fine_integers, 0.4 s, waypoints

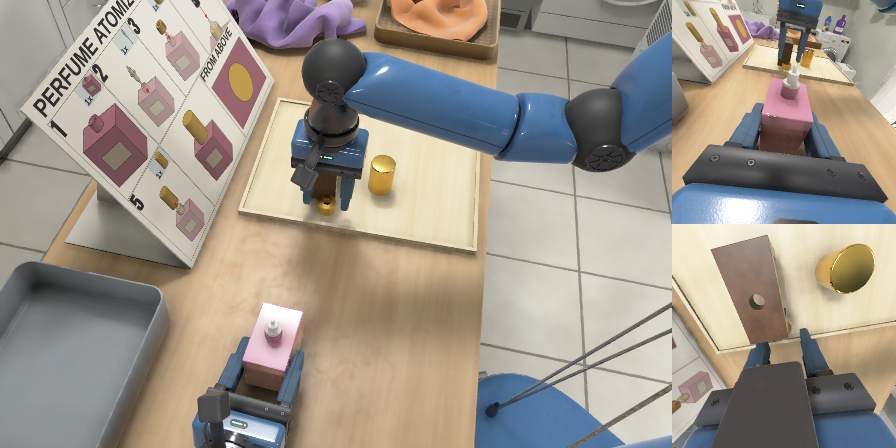R 560 -137 52, 0 0 -100, -99 -11 0, 45. L 551 121 44, 5 -97 -24, -100 -5 0, 56. Base. Camera 423 382 703, 13 -58 -80, -96 -29 5
55960,-13702,5210,-23402,20956,-27,4452,55066,12088,4362,14259,-13568,11130,5641,0,0,0

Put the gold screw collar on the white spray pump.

56078,-14137,4495,-23396,20946,-23,4452,55050,11997,4411,14379,-13557,11158,5031,19,-9,0
